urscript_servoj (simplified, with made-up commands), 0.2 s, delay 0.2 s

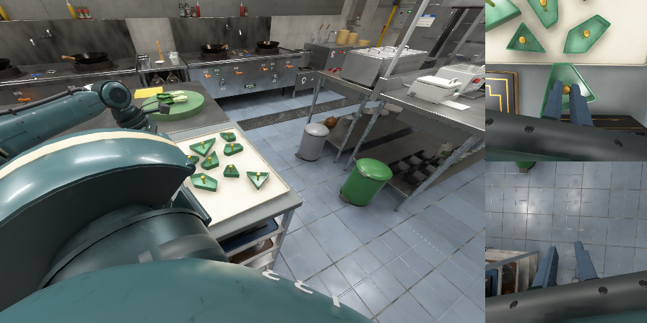R joints 108 55 -100 119 -100 79 -115, 477 -212 1020, 42 0 -91, 0 -100 0, 25. L joints 92 139 -88 121 100 -83 -44, 154 540 957, 23 -10 -97, -42 -91 0, 12. Torso joints 372. Base. Head 50 42. Camera 83 64 1307, 48 57 -67, 77 -64 0
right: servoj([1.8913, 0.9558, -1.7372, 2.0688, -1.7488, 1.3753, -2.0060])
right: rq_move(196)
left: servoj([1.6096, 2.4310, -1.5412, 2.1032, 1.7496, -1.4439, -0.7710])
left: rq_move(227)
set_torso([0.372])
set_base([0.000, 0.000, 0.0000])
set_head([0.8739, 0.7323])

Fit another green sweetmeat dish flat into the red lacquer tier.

left: servoj([1.5696, 2.5202, -1.5338, 1.9767, 1.6446, -1.3576, -0.2409])
left: rq_move(255)
set_torso([0.371])
